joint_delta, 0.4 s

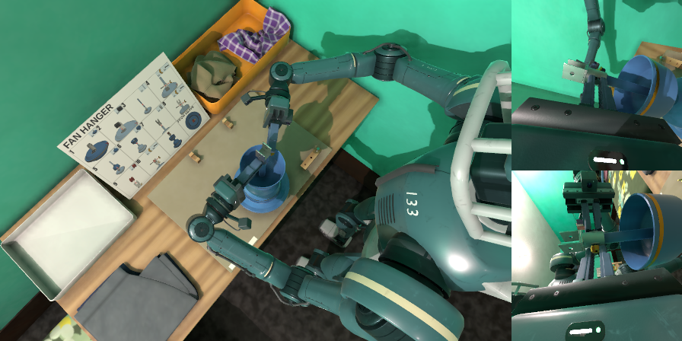R joints 55 27 -66 79 143 -72 -6, 414 35 326, -46 88 -9, 17 -1 -99, 12. L joints 17 7 6 97 100 -100 -151, 419 94 326, -9 -100 0, -8 1 -100, 9. Torso joints 505. Base. Camera 280 296 1059, 17 -25 -95, -82 -58 0

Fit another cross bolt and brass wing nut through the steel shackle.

R498505502503501498499488 L500499499500500501502492
